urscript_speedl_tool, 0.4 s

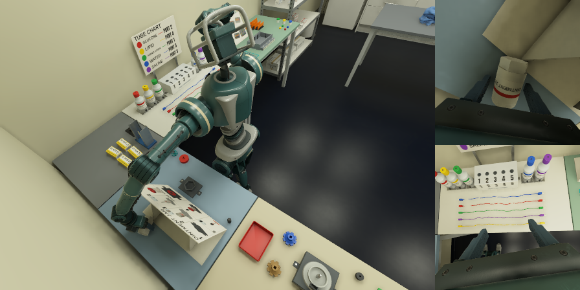R -62 651 1408, -40 89 22, 47 0 88, 86. L -451 1033 316, 17 99 0, 97 -17 -18, 72. Base. Camera 1060, -7 78 62, 100 8 0

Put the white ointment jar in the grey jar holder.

speedl(in_tool([0.000, 0.000, 0.000, 0.00, 0.00, 0.00]), a=5) # right
rq_move(56) # right
speedl(in_tool([0.000, 0.000, 0.000, 0.00, 0.00, 0.00]), a=5) # left
rq_move(177) # left
set_base([0.000, 0.000, 0.000])
